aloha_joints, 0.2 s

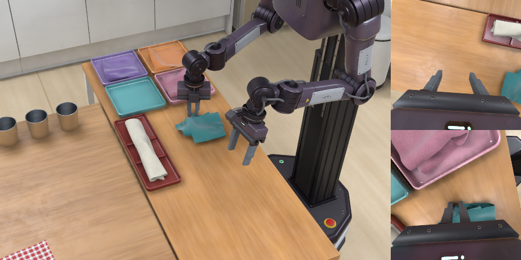R joints -8 2 -22 96 18 -88 -63, 390 -115 13, 1 1 -100, -92 40 0, 14. L joints -16 0 7 123 -25 -92 -155, 411 246 144, 27 7 -96, 10 -99 -4, 66. Torso joints 791. Base. Camera 1067 1300 1339, -33 -67 -67, -91 42 3
[-0.272, -0.007, 0.119, 2.154, -0.444, -1.600, -2.714, 0.60, -0.132, 0.036, -0.380, 1.683, 0.318, -1.535, -1.100, 0.13, 0.791, 0.000, 0.000, 0.000]

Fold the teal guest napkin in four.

[-0.271, -0.007, 0.119, 2.154, -0.444, -1.600, -2.714, 0.60, -0.134, 0.036, -0.380, 1.676, 0.318, -1.528, -1.100, 0.12, 0.791, 0.000, 0.000, 0.000]
